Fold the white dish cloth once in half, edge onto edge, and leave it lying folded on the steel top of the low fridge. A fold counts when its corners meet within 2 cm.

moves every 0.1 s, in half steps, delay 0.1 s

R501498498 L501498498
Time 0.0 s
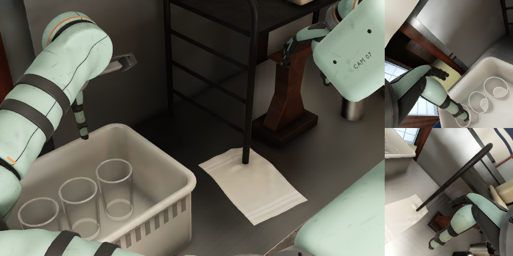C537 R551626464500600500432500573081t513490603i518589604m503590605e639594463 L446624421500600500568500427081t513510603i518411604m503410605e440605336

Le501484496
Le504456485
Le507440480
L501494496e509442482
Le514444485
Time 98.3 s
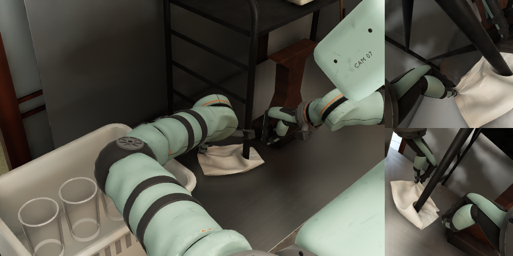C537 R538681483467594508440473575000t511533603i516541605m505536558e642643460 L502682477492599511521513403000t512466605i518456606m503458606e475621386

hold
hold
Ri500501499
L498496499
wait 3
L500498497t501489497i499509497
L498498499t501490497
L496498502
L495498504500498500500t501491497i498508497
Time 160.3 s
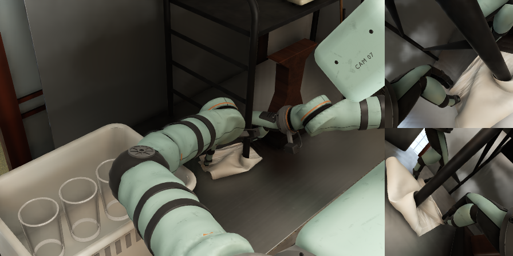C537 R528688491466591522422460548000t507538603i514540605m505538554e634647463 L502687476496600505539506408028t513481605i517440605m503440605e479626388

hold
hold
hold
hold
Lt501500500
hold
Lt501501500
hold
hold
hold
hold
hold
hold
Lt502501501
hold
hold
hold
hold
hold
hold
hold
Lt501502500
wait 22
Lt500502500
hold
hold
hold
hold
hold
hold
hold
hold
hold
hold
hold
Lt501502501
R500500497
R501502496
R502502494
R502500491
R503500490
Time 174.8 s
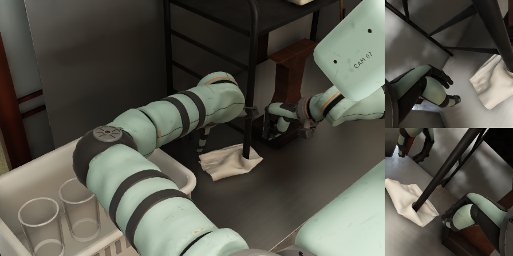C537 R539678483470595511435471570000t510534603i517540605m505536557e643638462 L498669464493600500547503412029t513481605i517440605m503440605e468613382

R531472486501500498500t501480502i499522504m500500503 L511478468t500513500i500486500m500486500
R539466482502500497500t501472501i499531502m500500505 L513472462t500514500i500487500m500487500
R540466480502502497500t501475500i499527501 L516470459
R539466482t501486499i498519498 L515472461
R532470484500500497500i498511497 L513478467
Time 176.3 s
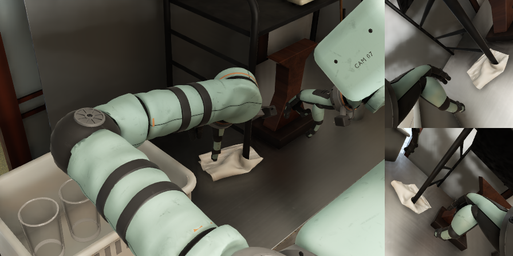C537 R554666477473595513434472570034t513507605i513571606m505536562e654612456 L503659450492600499547503412060t513497605i518425605m503425605e464603378

hold
hold
hold
hold
hold
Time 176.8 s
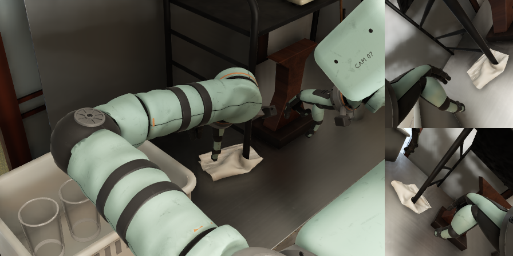C537 R554666477473595513434472570033t513508605i513571606m505536562e654613456 L503659450492600499547503412060t513497605i518425605m503425605e464603378

done
